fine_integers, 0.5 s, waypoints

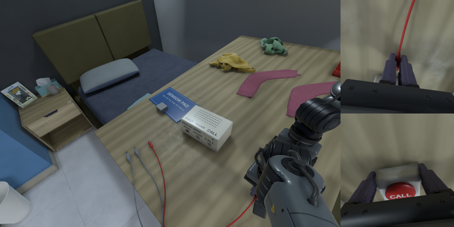R 51 -10 25, 5 21 -98, -97 24 0, 85. L 88 125 31, 0 0 -100, 97 -24 0, 11. Base. Camera 147 359 559, 50 -51 -70, -80 -58 -15
5149,-976,2508,-18236,23423,1980,8455,8808,12541,3110,24705,19398,86,1141,0,0,0

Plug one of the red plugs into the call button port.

5169,-1006,2498,-18241,23414,1980,7458,8134,10973,2822,24778,19341,14,27,2,1,0
